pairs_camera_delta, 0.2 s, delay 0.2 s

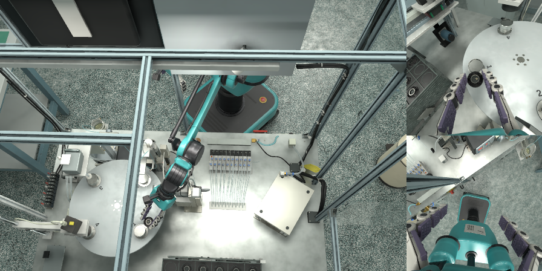R -126 -225 1559, 5 39 92, -67 -67 32, 116. L -212 328 1434, -46 74 50, -70 -65 31, 38. Camera 1644, -5 -39 -92

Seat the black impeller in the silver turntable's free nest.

R: position x=+0 y=+0 z=+0 rotation rx=-0.1 ry=+0.0 rz=+0.0 | L: position x=-5 y=+3 z=+1 rotation rx=-0.1 ry=+0.0 rz=+0.2 grip=-5
